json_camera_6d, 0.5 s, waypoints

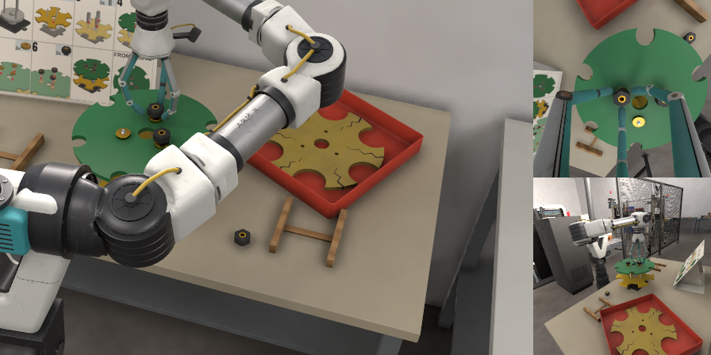R -229 -143 1505, -7 73 68, -25 65 -72, 43, tips 0 -28 199, 24 14 200, -24 14 200. Base. Camera 1140, 7 -73 -68
{"arm": {"position": [-0.229, -0.143, 1.505], "rotation": [0.965, 0.225, -0.135, -0.252, 0.649, -0.718], "gripper": 0.043, "thumb": [0.000, -0.028, 0.199], "index": [0.024, 0.014, 0.200], "middle": [-0.024, 0.014, 0.200]}, "base": [0.000, 0.000, 0.000]}

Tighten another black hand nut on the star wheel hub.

{"arm": {"position": [-0.229, -0.143, 1.506], "rotation": [0.695, -0.455, 0.556, 0.715, 0.519, -0.469], "gripper": 0.036, "thumb": [0.000, -0.024, 0.200], "index": [0.019, 0.011, 0.200], "middle": [-0.019, 0.011, 0.200]}, "base": [0.000, 0.000, 0.000]}
